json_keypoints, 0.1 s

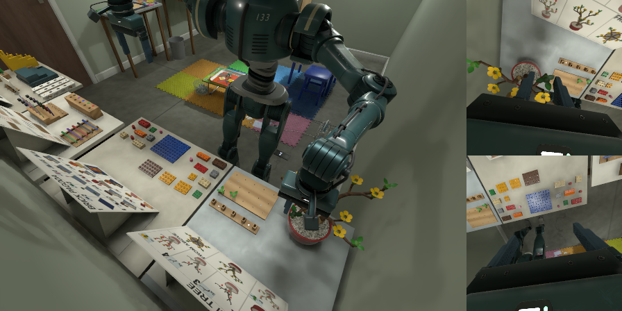R 408 -266 455, 0 0 -100, 0 -100 0, 110. L 557 427 290, 0 0 -100, 9 -100 0, 38. Base. Camera 839 421 779, -54 -36 -76, -56 83 1
{"right": {"points": [407.6, -266.1, 574.6, 407.5, -201.0, 454.6, 407.5, -331.0, 454.5]}, "left": {"points": [557.0, 426.8, 410.4, 559.6, 397.9, 290.5, 554.5, 455.8, 290.4]}, "base": [0.0, 0.0, 0.000]}

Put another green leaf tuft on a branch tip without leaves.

{"right": {"points": [407.6, -266.0, 574.6, 407.6, -201.0, 454.6, 407.6, -331.0, 454.6]}, "left": {"points": [556.7, 427.4, 421.5, 559.4, 398.4, 301.5, 554.2, 456.3, 301.5]}, "base": [-0.2, 0.1, 0.000]}
